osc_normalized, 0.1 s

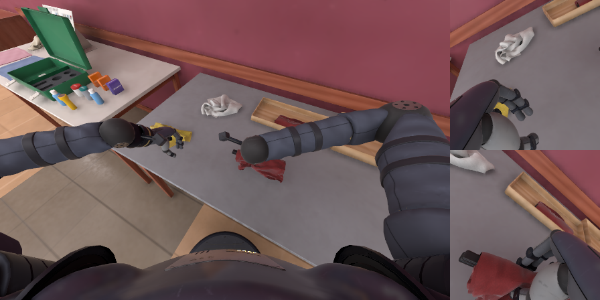R 452 -118 88, 5 -3 -100, 87 -48 6, 16, tips 14 22 125, 26 52 126, 6 53 127, -10 43 56, -22 42 51. L 457 186 117, -6 -17 -98, -95 31 0, 25, tips 15 -27 124, 23 -67 125, 6 -67 125, -10 -40 66, -21 -39 60. Base. Head 0 54. Camera 123 0 585, 58 0 -81, 0 -100 0

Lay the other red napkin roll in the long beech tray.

[0.057, -0.056, 0.036, -0.008, -0.014, -0.007, 0.97, 0.000, 0.000, 0.000, 0.000, 0.000, 0.000, 0.000, 0.000, 0.000, 0.000, 0.000, 0.000, 0.000, 0.000, 0.000, 0.000, 0.000, 0.000, 0.000, 0.000, 0.000, 0.46, 0.000, 0.000, 0.000, 0.000, 0.000, 0.000, 0.000, 0.000, 0.000, 0.000, 0.000, 0.000, 0.000, 0.000, 0.000, 0.000, 0.000, 0.000, 0.000, 0.000]
